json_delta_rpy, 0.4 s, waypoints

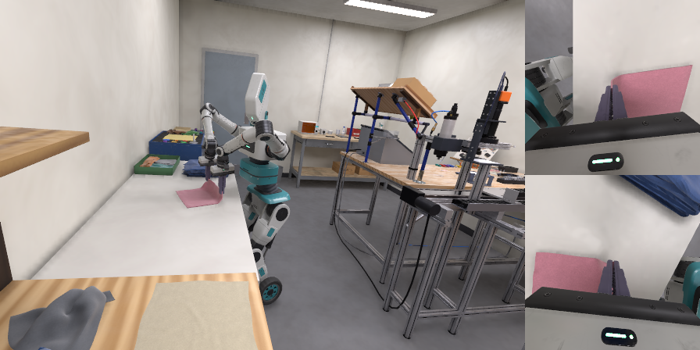R 352 -120 896, -7 -31 -95, -100 2 7, 3. L 355 120 892, -8 -14 -99, 100 -1 -8, 3. Base. Camera 953 1465 1455, -52 -80 -29, -85 52 9

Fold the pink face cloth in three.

{"right": {"position": {"x": 8.3, "y": -2.1, "z": 5.9}, "rotation": {"roll": -0.6, "pitch": 2.4, "yaw": -0.5}, "grip": 0.00}, "left": {"position": {"x": 9.3, "y": 0.6, "z": 4.9}, "rotation": {"roll": 0.3, "pitch": 2.0, "yaw": 0.0}, "grip": 0.00}, "base": {"forward": 0.2, "left": 0.0, "turn_left": 0.0}}
